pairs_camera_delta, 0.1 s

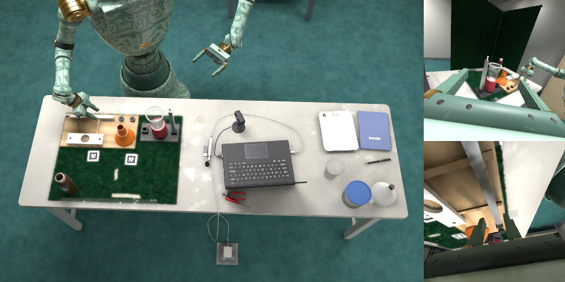R -573 -135 1979, 51 39 77, 5 -90 43, 38. L -35 -342 1865, -67 66 -33, -74 -61 28, 110. Base. Camera 1801, 0 -42 -91

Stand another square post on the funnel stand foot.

R: position x=+13 y=+8 z=+21 rotation rx=-0.1 ry=-0.5 rz=-0.4 grip=-7 | L: position x=+0 y=+0 z=+0 | base forward=+0 left=+0 turn_left=+0.0
